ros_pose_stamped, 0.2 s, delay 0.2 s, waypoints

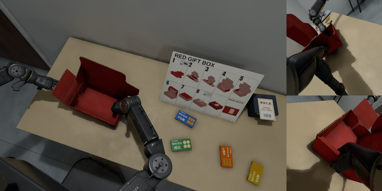R 509 -25 23, 3 -14 -99, -14 98 -14, 4, tips 13 32 102, 17 49 104, 4 49 104, -11 49 102, -23 49 91. L 426 344 81, 0 -2 -100, -32 95 -2, 81, tips 13 31 89, 17 -110 89, 4 -110 91, -11 -111 88, -26 -105 69. Base. Camera 286 -288 1027, 34 19 -92, 48 -88 0
right_pose: {position: {x: 0.5085, y: -0.0252, z: 0.0228}, orientation: {x: -0.072, y: 0.995, z: -0.069, w: 0.009}}
right_gripper: {position: 0.0042}
right_thumb: {thumb_x: 0.0134, thumb_y: 0.0324, thumb_z: 0.1025}
right_index: {index_x: 0.0173, index_y: 0.0491, index_z: 0.1040}
right_middle: {middle_x: 0.0039, middle_y: 0.0495, middle_z: 0.1040}
right_ring: {ring_x: -0.0106, ring_y: 0.0492, ring_z: 0.1016}
right_little: {little_x: -0.0230, little_y: 0.0491, little_z: 0.0912}
left_pose: {position: {x: 0.4262, y: 0.3436, z: 0.0807}, orientation: {x: -0.160, y: 0.987, z: -0.010, w: 0.000}}
left_gripper: {position: 0.0806}
left_thumb: {thumb_x: 0.0131, thumb_y: 0.0312, thumb_z: 0.0891}
left_index: {index_x: 0.0173, index_y: -0.1099, index_z: 0.0893}
left_middle: {middle_x: 0.0035, middle_y: -0.1101, middle_z: 0.0909}
left_ring: {ring_x: -0.0105, ring_y: -0.1110, ring_z: 0.0876}
left_little: {little_x: -0.0259, little_y: -0.1055, little_z: 0.0695}
base: {forward: 0.0000, left: 0.0000, turn_left: 0.000}

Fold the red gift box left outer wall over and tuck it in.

right_pose: {position: {x: 0.5089, y: -0.0277, z: 0.0145}, orientation: {x: -0.071, y: 0.995, z: -0.067, w: 0.007}}
right_gripper: {position: 0.0001}
right_thumb: {thumb_x: 0.0175, thumb_y: 0.0603, thumb_z: 0.0874}
right_index: {index_x: 0.0168, index_y: 0.0353, index_z: 0.0985}
right_middle: {middle_x: 0.0041, middle_y: 0.0434, middle_z: 0.1019}
right_ring: {ring_x: -0.0104, ring_y: 0.0466, ring_z: 0.1007}
right_little: {little_x: -0.0227, little_y: 0.0492, little_z: 0.0915}
left_pose: {position: {x: 0.4305, y: 0.3228, z: 0.0984}, orientation: {x: -0.156, y: 0.987, z: -0.026, w: 0.001}}
left_thumb: {thumb_x: 0.0122, thumb_y: 0.0315, thumb_z: 0.0889}
left_index: {index_x: 0.0174, index_y: -0.1098, index_z: 0.0894}
left_middle: {middle_x: 0.0031, middle_y: -0.1106, middle_z: 0.0905}
left_ring: {ring_x: -0.0104, ring_y: -0.1100, ring_z: 0.0888}
left_little: {little_x: -0.0255, little_y: -0.1047, little_z: 0.0712}
base: {forward: -0.0001, left: 0.0000, turn_left: -0.001}
